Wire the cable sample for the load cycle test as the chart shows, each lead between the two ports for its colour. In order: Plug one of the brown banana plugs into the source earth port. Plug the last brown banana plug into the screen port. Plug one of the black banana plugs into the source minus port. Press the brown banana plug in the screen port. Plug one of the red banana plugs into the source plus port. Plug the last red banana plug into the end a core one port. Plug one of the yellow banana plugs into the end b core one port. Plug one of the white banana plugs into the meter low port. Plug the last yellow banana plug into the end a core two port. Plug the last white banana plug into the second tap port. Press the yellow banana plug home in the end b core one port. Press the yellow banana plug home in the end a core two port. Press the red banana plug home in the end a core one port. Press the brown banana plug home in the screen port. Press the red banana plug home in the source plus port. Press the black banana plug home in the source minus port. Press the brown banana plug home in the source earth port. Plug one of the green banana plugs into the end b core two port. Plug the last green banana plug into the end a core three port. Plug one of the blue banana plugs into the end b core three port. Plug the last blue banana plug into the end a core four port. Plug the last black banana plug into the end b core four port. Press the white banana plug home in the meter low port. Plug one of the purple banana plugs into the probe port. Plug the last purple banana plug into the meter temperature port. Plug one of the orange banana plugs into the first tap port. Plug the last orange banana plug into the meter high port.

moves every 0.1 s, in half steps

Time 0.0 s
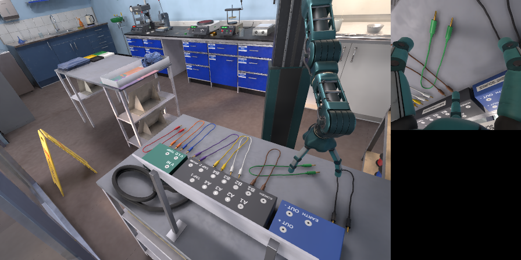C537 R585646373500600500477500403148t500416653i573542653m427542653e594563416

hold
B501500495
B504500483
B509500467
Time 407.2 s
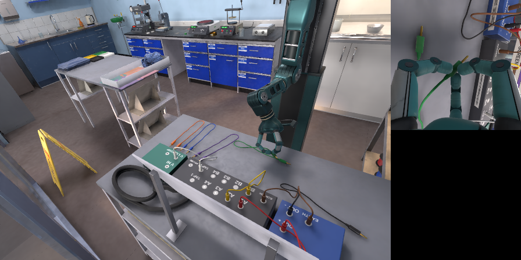C537 R559654396496572431422455457010t500485636i510506634m488507636e595601474

Rm501497499
Rm501497499
Rm501497499
R498500502500502498500m501497499
R488498503500514496500m501497499
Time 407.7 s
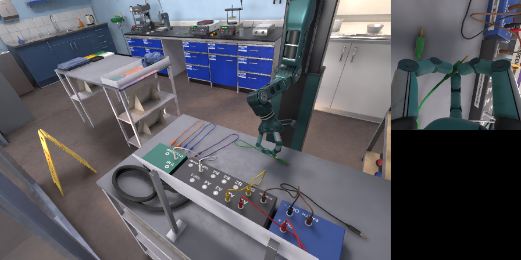C537 R559654396497572431422455457010t500485636i510506634m488507637e595601474

R476496502501528492500m501497498
R474496502501534490500m501497498
R474496500501534490500m501497499
R474496498501534488500m501497499
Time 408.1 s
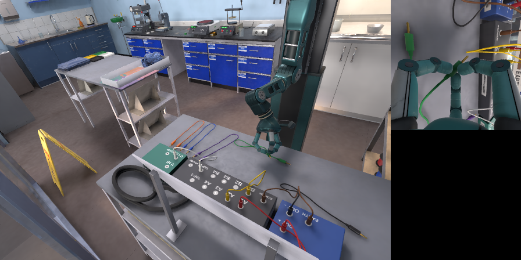C537 R554654397487573433413460473010t500485636i510506634m488507636e595601474

R474494498501534488500m501497499
R476494496499532488500m501497499
R476496494499532486500m501497499
R477496492499532486500m501497499
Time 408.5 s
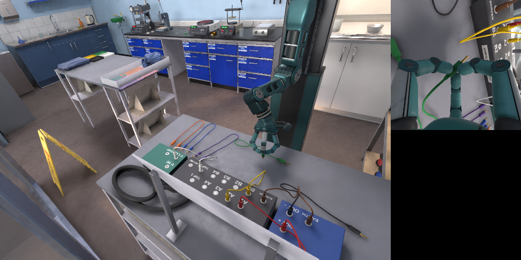C537 R547653396477575438405470499010t500485636i510506634m488507637e595601473

R477496490497532484500m501497498
R477494488497532484500m501497498
R479494488497532484500m501497499
R481496486497530482500m501497499
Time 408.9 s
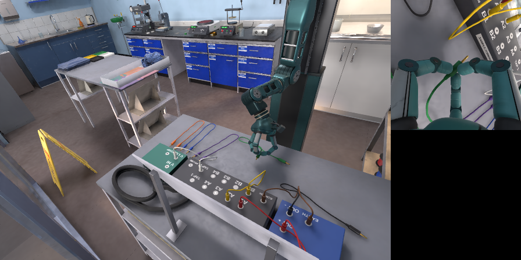C537 R542652394472577443404482522010t500485636i510506634m488507636e593601472

R481496486497530482500i500500501m501497499
R481494484497528482500m501497499
R483494483496528480500m501497498
R483496481496528478500m501497499
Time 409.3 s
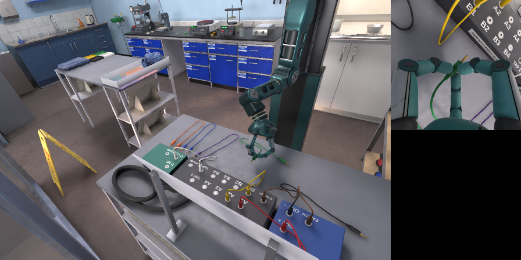C537 R538651391472580447410496543011t500485636i511506635m488507637e590601470

R483496481496528478500m501497499
R483494481496528478500i499499499m501497499
R485494481496526478500t500503499m502497498
R486494479496526478500t500502499i499500500m501497499
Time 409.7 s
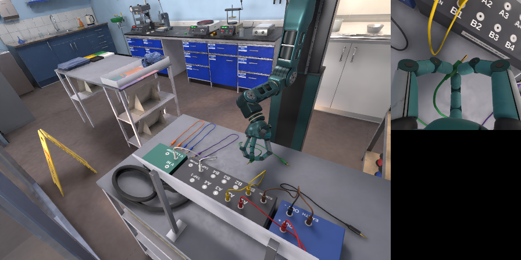C537 R535650386475583450421513560010t500485636i510506635m488507636e587600467

R486494479496526476500m501497499
R484494479496526476500m501497499
R486494479496524476500m501497498
R486494479496524476500m501497498
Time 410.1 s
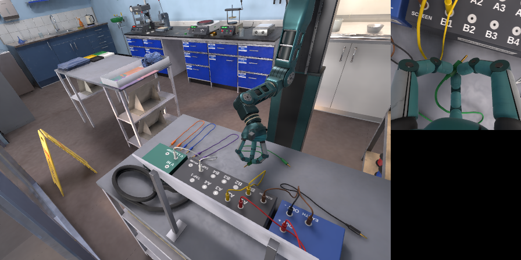C537 R532649382482586452438528573010t500485636i510506635m488507637e583599464

R486494479496524474500m501497499
R486494479496524474500t500502499m502497499
R486494479496522474500m502497499
R486494479496522474500m501497499
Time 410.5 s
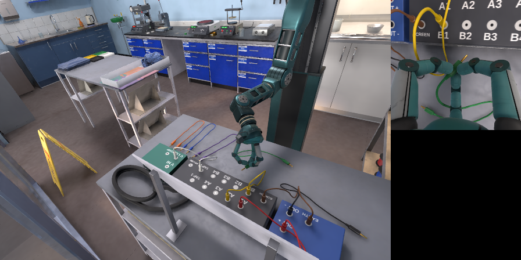C537 R529648377491587452459540582010t500485636i510506635m488507637e578598460

R487494481496522474500m501497498
R487494481496522474500m501497498
R487496481496522472500m501497498
R485496481496522472500m501497499
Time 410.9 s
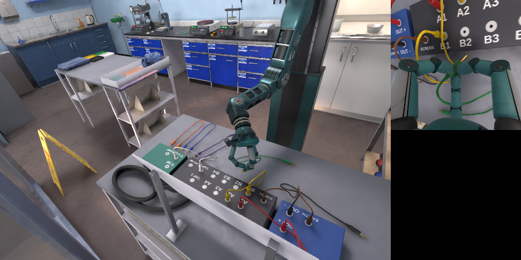C537 R526647373501587450482549585010t500485636i510506635m488507637e574596457

R485496481496522472500m501497499
R485496481498522472500m501497499
R487498483498520472500m501497499
R485498483496520472500m501497499
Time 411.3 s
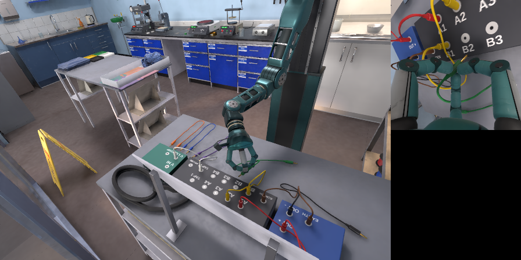C537 R524646369512584448507552585010t500485636i510506635m488507637e569594454

R485498485496522472500m501497499
R485498487498522472500m501497498
R485500487500520470500m501497498
R485502485500520470500m501497499
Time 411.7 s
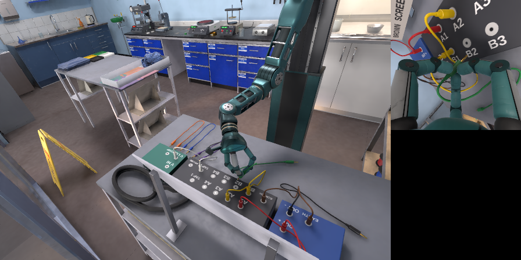C537 R521646366521580444531549581010t500485636i510506635m488507637e565592451

R485502485500520472500m501497499
R487504487500520472500m501497499
R487504489500520472500m501497499
R485506489502520472500m501497499
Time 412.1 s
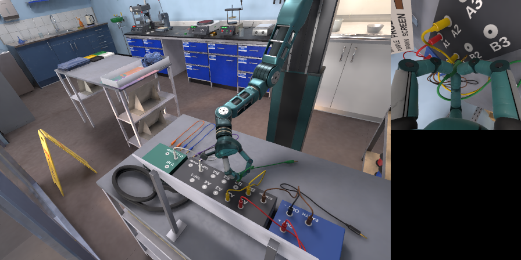C537 R518646363530574440553540575010t500485636i510506635m488507637e560589448

R487508489504516474500m501497499
R491508487509508485500m501497498
R495508488512498497500m501497498
R499506492m501497499
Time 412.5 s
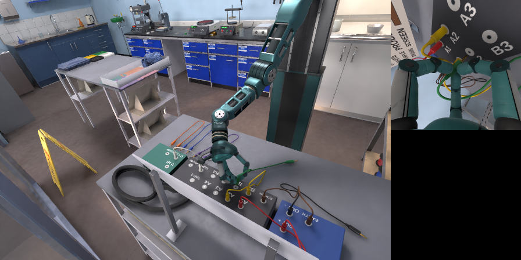C537 R516648360535573442562529573010t500485636i510506635m488507637e555584443

R498502498504498500500m501497499
R500500500m501497499
Rm501497499
Rm501497499
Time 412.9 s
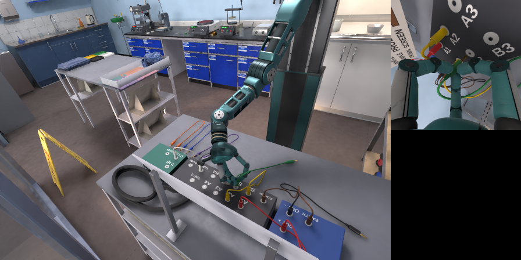C537 R516648360535574443561528574010t500485636i510506635m488507637e554583442

Rm501497499
Rm501497498
R500502502502504496500m501497498
R500504504m501497499
R500506502m501497499
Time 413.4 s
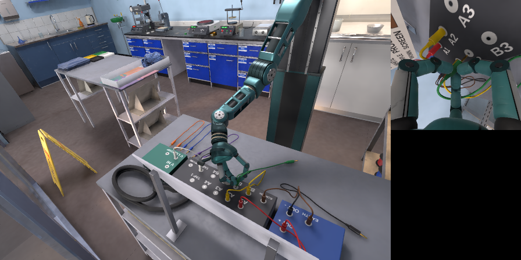C537 R516649360536574443563526573010t500485636i510506635m488507637e554583442

R500506502500502500500m501497499
R500506500m501497499
R500506500m501497499
R498504500m501497499
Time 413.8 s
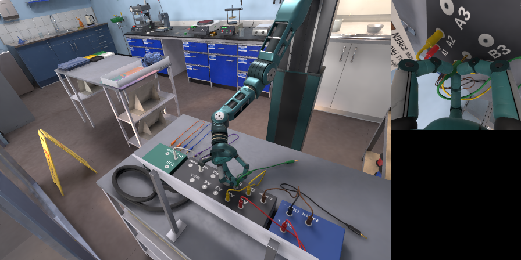C537 R516650360535574443564526573010t500485636i510506635m488507637e554583442

R498504504502500500500m501497498
R495504508506500502500m501497498
R495504510510500505500m501497499
R497504510511500507500m501497499
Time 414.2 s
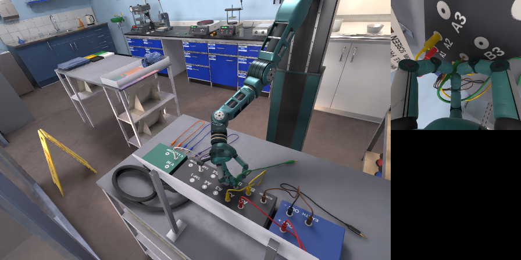C537 R515651362534577446563524574010t500485636i510506635m488507637e554583442

R499502508515502509500m504498498
R500502506519502510500
R500502504519502510500
R500500502519504510500
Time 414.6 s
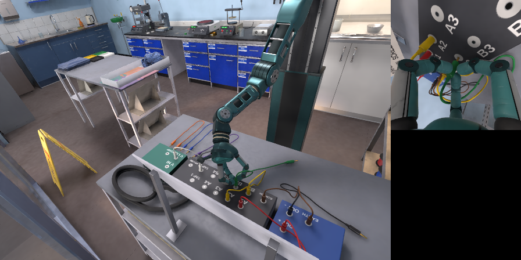C537 R514651363528585456563519576010t500485637i510506635m488507637e558585443

R500500500517504507500
R500504500512502505500
R498506500508502505500
R500508500508502505500
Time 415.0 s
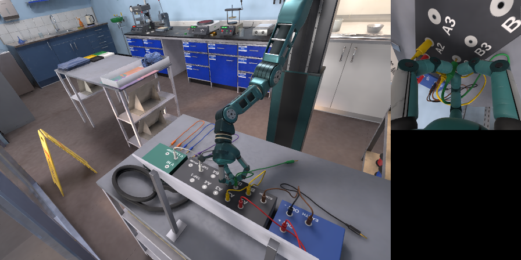C537 R514652364523590463564515576011t500485637i510506635m488507637e559585441

R500508500
hold
Rt500504498i499499499m505497497
Ri498499499
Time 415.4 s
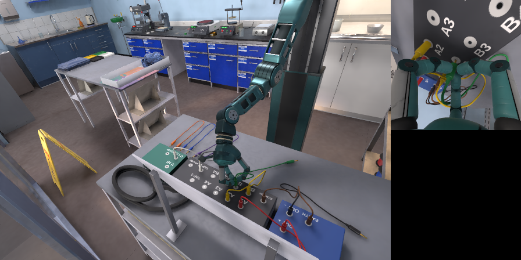C537 R514652364522591465564514576011t500485637i510506635m488507637e559585441

hold
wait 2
Rt500500499i504502501m501500498
Rt500497500i508504502m497502499
Rt500496500i508505502m495503500
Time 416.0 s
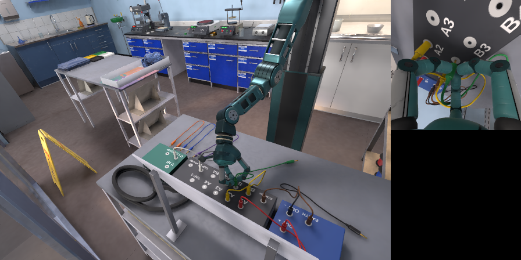C537 R514653364522591465564514576013t500484636i511506635m487507636e560585441

Rt500496500m495503500
Rt500498500m497502501
hold
hold
R500498498502498502500
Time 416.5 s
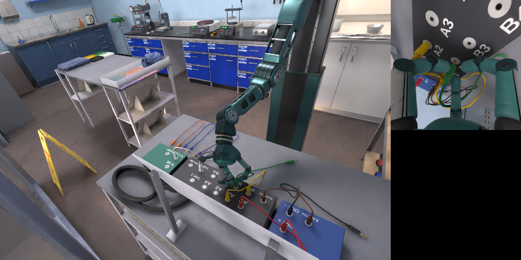C537 R514653364522591465564514576023t500480636i517510636m483510637e559585441

R500498498506492506500
R502496496511484511500
R504496494515478513500
R503496492517474517500
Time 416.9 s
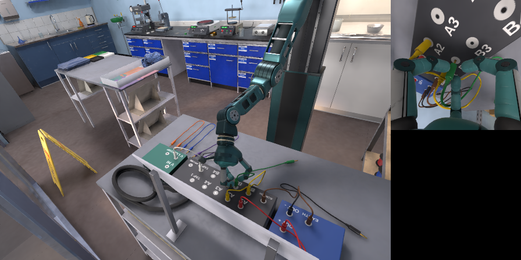C537 R514652363518595474555512583023t500480636i517510636m483510637e559584438

R503498492517472517500
R503496492517472517500
R502496494519474518500
R502496496517478515500
